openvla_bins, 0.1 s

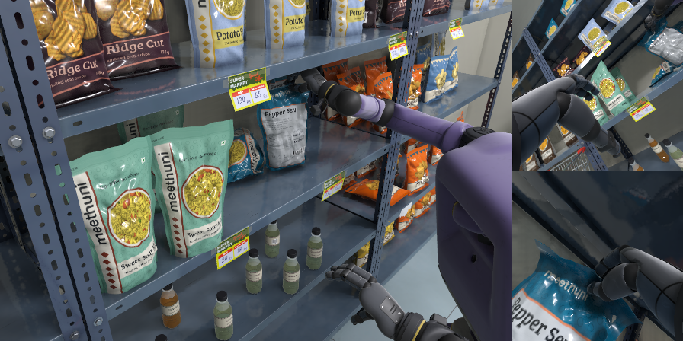R 106 -261 1229, -59 6 80, -28 -95 -14, 0, tips 18 32 106, 26 45 108, 7 44 108. L 170 240 777, -63 22 74, 42 90 10, 83, tips 17 11 104, 26 -92 107, 7 -92 107. Camera 1547, -1 -89 -46

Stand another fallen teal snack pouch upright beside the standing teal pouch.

128 128 128 128 128 128 0 128 128 128 128 128 128 128 128 128 128 128 128 128 128 128 255 128 128 128 128 128 128 128 128 128
